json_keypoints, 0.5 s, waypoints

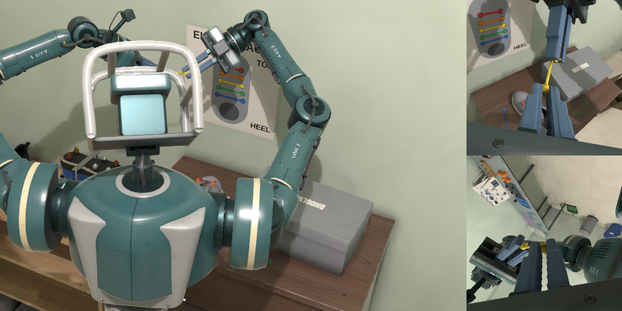R 488 -35 441, -40 78 -49, -38 -63 -68, 8. L 465 39 447, 34 -76 -55, -91 -41 0, 8. Base. Camera -921 -173 1113, 84 1 -54, 5 -100 7
{"right": {"points": [536.0, -128.0, 499.7, 493.7, -26.3, 450.2, 483.1, -43.6, 431.4]}, "left": {"points": [424.2, 130.7, 513.1, 452.2, 33.6, 446.9, 477.4, 44.8, 446.9]}, "base": [0.0, 0.0, 0.000]}

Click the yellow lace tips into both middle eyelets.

{"right": {"points": [519.2, -136.2, 452.7, 496.4, -20.1, 428.8, 474.5, -29.4, 418.6]}, "left": {"points": [440.5, 109.9, 550.1, 456.3, 23.5, 467.1, 482.2, 32.5, 467.2]}, "base": [0.1, 0.1, 0.000]}
